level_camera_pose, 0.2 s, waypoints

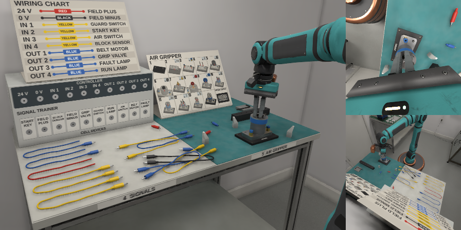R 327 375 1037, 0 100 0, -87 0 49, 9. Base. Camera 485, 1 35 94, 100 -2 0
R582594509500600500413500549009 B500500500

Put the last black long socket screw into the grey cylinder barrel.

R582595509500600500413500549024
